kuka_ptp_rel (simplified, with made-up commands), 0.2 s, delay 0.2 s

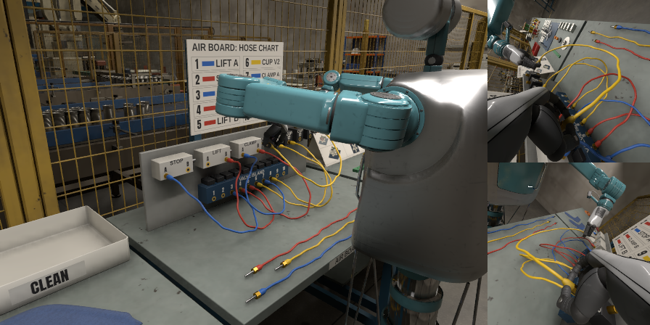R joints 92 50 -83 73 121 -79 -70, 518 -268 236, 2 0 -100, 0 100 0, 1, tips 19 35 106, 19 58 107, 7 45 63. L joints 101 23 -96 95 84 -56 -17, 512 21 232, 34 21 -92, -11 98 19, 1, tips 17 -36 105, 20 -59 107, 7 -44 63. Torso joints 379. Base. Camera -229 873 541, 68 -67 -30, -70 -71 0

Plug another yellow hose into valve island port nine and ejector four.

R: PTP_REL {A1 0.03, A2 0.08, A3 0.00, A4 0.22, A5 -0.03, A6 0.06, A7 0.13}
R: GRIP(0.0)
L: PTP_REL {A1 0.03, A2 0.10, A3 0.00, A4 0.18, A5 -0.05, A6 0.01, A7 0.09}
L: GRIP(0.0)
SET_base({forward 12.4, left -43.4, turn_left 0.06})
